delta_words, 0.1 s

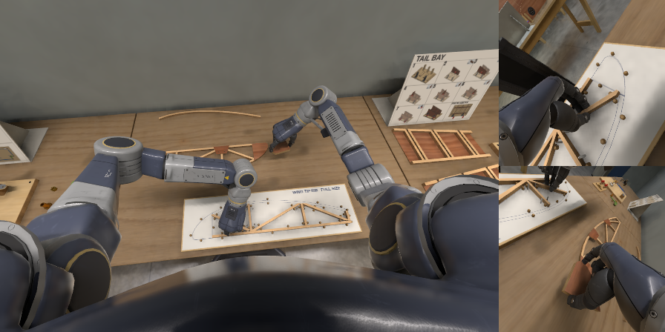R 127 634 407, -3 100 -1, -94 -4 -33, 46, tips 15 5 124, 15 87 125, 6 45 63, -10 43 56, -22 42 51. L -69 682 118, 1 100 0, 36 -1 93, 4, tips 15 -37 124, 23 -56 125, 5 -56 125, -10 -43 56, -22 -42 51. Base. Head -6 63. Camera 718, 0 89 45, 100 0 0

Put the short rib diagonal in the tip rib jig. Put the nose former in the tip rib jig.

R right 0 tipaway 0 close 15t501509500i500492500m500500500r500499500l500500500 L down 1 away 1 close 4t501491497i499504498m501504498r500500500l500500500 B500500500
